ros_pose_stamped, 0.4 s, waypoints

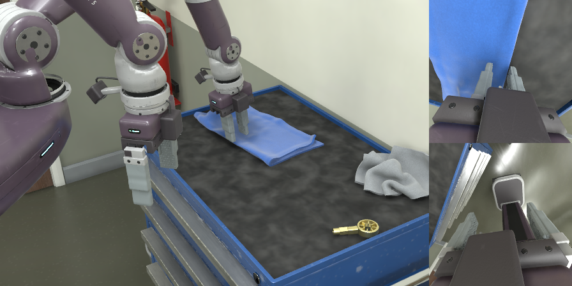R 344 64 225, 0 0 -100, 0 -100 0, 94. L 324 567 33, 7 10 -99, -59 -80 -12, 30. Camera 685 -619 708, -29 82 -49, 95 30 -6
right_pose: {position: {x: 0.3444, y: 0.0644, z: 0.2250}, orientation: {x: 1.000, y: 0.000, z: -0.001, w: 0.001}}
right_gripper: {position: 0.0940}
left_pose: {position: {x: 0.3243, y: 0.5671, z: 0.0327}, orientation: {x: -0.949, y: 0.310, z: -0.018, w: 0.056}}
left_gripper: {position: 0.0300}

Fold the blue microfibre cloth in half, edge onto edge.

right_pose: {position: {x: 0.3443, y: 0.0641, z: 0.2251}, orientation: {x: 1.000, y: 0.000, z: -0.001, w: 0.002}}
left_pose: {position: {x: 0.3228, y: 0.5669, z: 0.0285}, orientation: {x: -0.949, y: 0.310, z: -0.022, w: 0.054}}
left_gripper: {position: 0.0285}
